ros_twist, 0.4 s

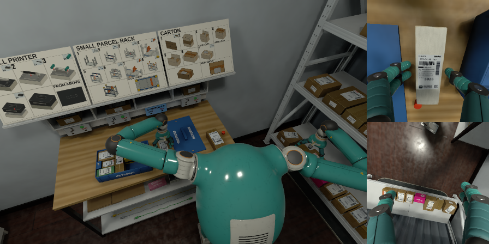R 199 -520 71, 0 0 -100, 87 50 0, 126, tips 0 -75 146, 12 74 147, -12 74 147. L 375 343 46, -8 5 -100, -20 98 7, 68, tips 0 43 145, 12 -42 147, -12 -42 147. Base. Camera -365 265 1084, 67 -5 -74, -11 -99 -3

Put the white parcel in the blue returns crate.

right_twist: {linear: {x: 0.000, y: 0.000, z: 0.000}, angular: {x: 0.00, y: 0.00, z: 0.00}}
right_gripper: {position: 0.126}
right_thumb: {thumb_x: 0.000, thumb_y: 0.000, thumb_z: 0.000}
right_index: {index_x: 0.000, index_y: 0.000, index_z: 0.000}
right_middle: {middle_x: 0.000, middle_y: 0.000, middle_z: 0.000}
left_twist: {linear: {x: 0.000, y: 0.004, z: 0.000}, angular: {x: 0.00, y: 0.00, z: 0.00}}
left_gripper: {position: 0.053}
left_thumb: {thumb_x: 0.000, thumb_y: -0.021, thumb_z: 0.000}
left_index: {index_x: 0.000, index_y: 0.021, index_z: 0.000}
left_middle: {middle_x: 0.000, middle_y: 0.020, middle_z: 0.000}
cmd_vel: {linear: {x: 0.000, y: 0.000}, angular: {z: 0.000}}
